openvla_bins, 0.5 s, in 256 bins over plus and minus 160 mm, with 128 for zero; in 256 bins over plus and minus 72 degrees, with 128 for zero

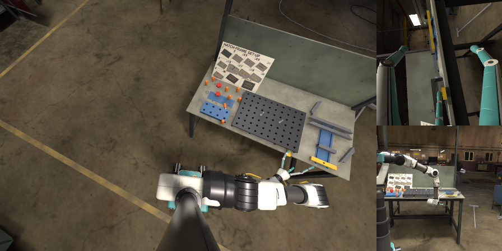R 810 270 1106, 84 -47 27, -38 -15 91, 175, tips 0 -96 200, 84 48 199, -83 48 199. Base. Camera 1962, -1 -36 -93

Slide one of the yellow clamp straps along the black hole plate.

131 120 131 128 128 128 254 128 128 128 128 128 128 128 128 128 128 128 128
